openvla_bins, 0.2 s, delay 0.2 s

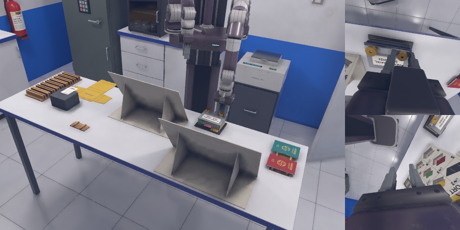R 75 -332 1555, -3 83 56, 14 56 -82, 36. L 269 -10 1529, -4 83 56, 86 31 -40, 36. Base. Camera 915, 3 -83 -56

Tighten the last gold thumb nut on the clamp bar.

128 128 128 128 128 128 98 128 128 128 127 128 128 0 128 128 128
